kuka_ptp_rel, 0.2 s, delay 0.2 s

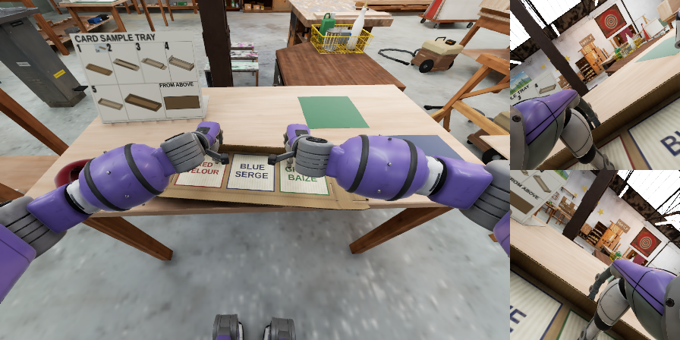R joints 94 40 -88 112 7 -73 87, 585 -93 877, 39 0 -92, 92 -2 39, 48, tips 15 -17 121, 23 46 118, 4 46 116, -11 46 112. L joints 71 45 -59 114 6 -66 66, 585 144 877, 39 -1 -92, -92 2 -39, 52, tips 16 9 123, 21 -58 123, 4 -59 122, -13 -58 120. Torso joints 401. Base. Camera 170 3 1274, 62 3 -78, 4 -100 0

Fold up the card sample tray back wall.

R: GRIP(28.6)
R: SET_middle({middle_x -0.1, middle_y -1.2, middle_z -0.9})
L: PTP_REL {A1 -0.02, A2 -0.02, A3 0.00, A4 0.05, A5 -0.03, A6 -0.05, A7 0.02}
L: GRIP(27.7)
L: SET_index({index_x -0.4, index_y 5.2, index_z -2.8})
L: SET_middle({middle_x 0.4, middle_y 5.6, middle_z -3.6})
L: SET_ring({ring_x 1.0, ring_y 5.5, ring_z -3.5})
